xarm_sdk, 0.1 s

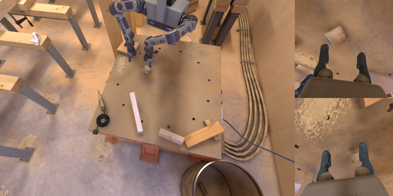R 317 -168 680, 0 1 -100, -100 8 0, 72. L 309 6 690, 0 0 -100, 67 74 0, 72. Base. Camera 1091 440 1766, -39 -23 -89, -49 87 -1
right.set_servo_cartesian([317.0, -167.9, 679.6, -179.9, 0.3, -94.4])
right.set_gripper_position(850)
left.set_servo_cartesian([308.9, 6.0, 689.7, -179.8, 0.1, 138.0])
left.set_gripper_position(850)
base.move(0.0, 0.0, 0.0)

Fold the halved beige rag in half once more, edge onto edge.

finish()
